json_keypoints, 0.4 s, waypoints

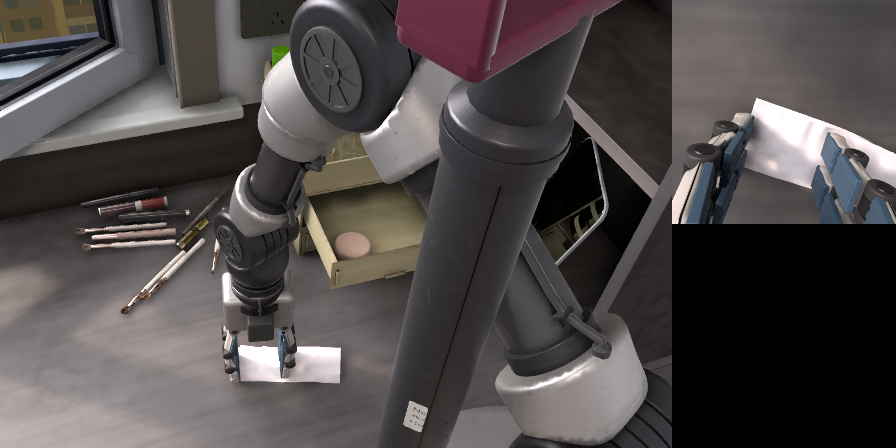R 183 386 22, 0 0 -100, 54 -84 0, 54. Camera -296 117 845, 66 24 -71, 41 -91 7
{"arm": {"points": [183.0, 385.6, 141.9, 163.2, 417.0, 21.8, 203.2, 354.2, 21.9]}}

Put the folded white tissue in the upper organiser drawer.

{"arm": {"points": [189.7, 372.3, 178.1, 164.0, 412.9, 58.1, 215.5, 332.2, 58.0]}}
